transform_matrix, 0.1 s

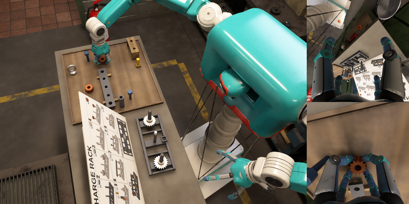R 433 -557 26, 0 0 -100, -34 94 0, 31, tips 0 -23 123, 23 0 123, 0 22 123, -22 0 123. L 351 230 189, 18 -36 -92, 33 90 -28, 126, tips 0 73 123, 73 0 123, 0 -73 123, -73 0 123. Camera 699 290 1005, -31 -43 -85, -85 53 3
right matrix: -0.941 -0.340 -0.002 0.433 -0.340 0.941 -0.004 -0.557 0.003 -0.003 -1.000 0.026; gripper: 0.031; thumb: 0.000 -0.023 0.123; index: 0.023 0.000 0.123; middle: 0.000 0.022 0.123; ring: -0.022 0.000 0.123
left matrix: -0.925 0.332 0.184 0.351 0.253 0.900 -0.356 0.230 -0.283 -0.283 -0.916 0.189; gripper: 0.126; thumb: 0.000 0.073 0.123; index: 0.073 0.000 0.123; middle: 0.000 -0.073 0.123; ring: -0.073 0.000 0.123

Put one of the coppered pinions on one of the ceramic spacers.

right matrix: -0.941 -0.340 -0.002 0.433 -0.340 0.941 -0.004 -0.556 0.003 -0.003 -1.000 0.034; gripper: 0.016; thumb: 0.000 -0.009 0.117; index: 0.002 0.000 0.113; middle: 0.000 0.002 0.113; ring: -0.002 0.000 0.113
left matrix: -0.925 0.332 0.184 0.350 0.253 0.900 -0.356 0.230 -0.284 -0.283 -0.916 0.189
